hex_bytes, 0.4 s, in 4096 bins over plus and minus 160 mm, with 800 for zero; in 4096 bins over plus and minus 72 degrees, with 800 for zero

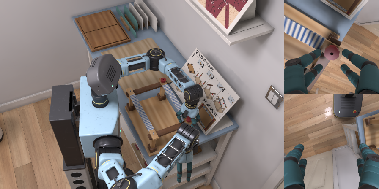R 173 1121 579, 0 100 0, -11 0 99, 112, tips 19 -66 131, 19 66 131, -19 66 131, -19 -66 131. L 246 1249 883, 0 100 0, 80 0 -60, 42, tips 19 29 131, 19 -29 131, -19 -28 131, -19 28 131. Base. Camera 2259, 1 76 65, 100 -1 0

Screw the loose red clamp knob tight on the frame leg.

8008008008008008000008008008008008008008008008008008008008518B67FF80A7FE26EA08800800800800800800800800800800800800800800800
